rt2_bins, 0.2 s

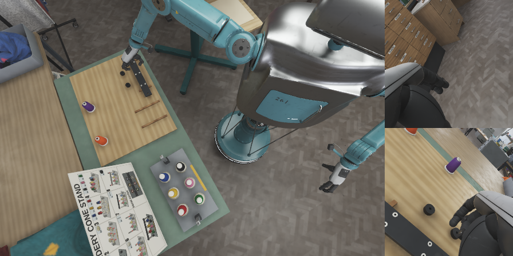R 5 -764 86, 0 0 -100, 69 -72 0, 31, tips 16 15 114, 15 79 115, 6 44 73. L 294 325 -14, 0 0 -100, -100 0 0, 96, tips 15 12 123, 21 -106 124, 4 -106 125. Base. Camera 510 -258 928, -29 -11 -95, -28 96 -3

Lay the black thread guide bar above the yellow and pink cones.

0 128 128 128 128 128 128 178 128 129 130 128 128 131 129 128 127 128 128 128 128 128 128 0 128 128 128 128 128 128 128 128 128 128 128 128
